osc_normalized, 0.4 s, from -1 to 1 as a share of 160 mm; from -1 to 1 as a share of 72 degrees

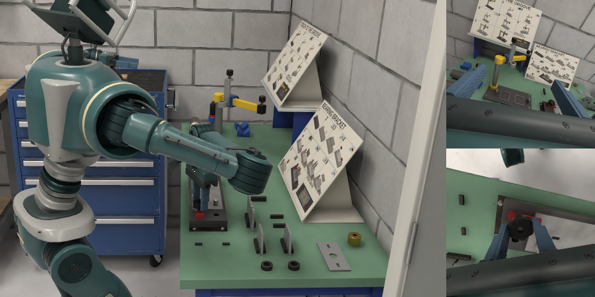R 311 -161 66, -1 1 -100, 10 99 1, 39. L 386 400 357, 87 -48 -12, -47 -88 8, 110. Base. Camera -418 -1258 750, 55 75 -36, 82 -58 4

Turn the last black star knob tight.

[-0.001, 0.001, -0.001, -0.015, 0.002, -0.681, 1.00, 0.000, 0.000, 0.000, 0.000, 0.000, 0.000, -1.00, -0.001, -0.002, 0.000]
